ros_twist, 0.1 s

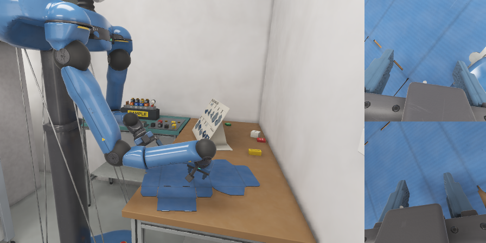R 516 -68 53, -11 65 -75, 94 -17 -29, 56. L 306 53 61, 61 -23 -76, -71 -56 -41, 94. Base. Camera 512 -944 507, -8 96 -25, 100 9 3

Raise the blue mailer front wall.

right_twist: {linear: {x: -0.063, y: 0.015, z: -0.026}, angular: {x: -0.21, y: -0.37, z: 0.39}}
right_gripper: {position: 0.053}
left_twist: {linear: {x: -0.027, y: 0.017, z: 0.009}, angular: {x: 0.20, y: 0.01, z: -0.58}}
left_gripper: {position: 0.094}
cmd_vel: {linear: {x: 0.000, y: 0.000}, angular: {z: 0.00}}
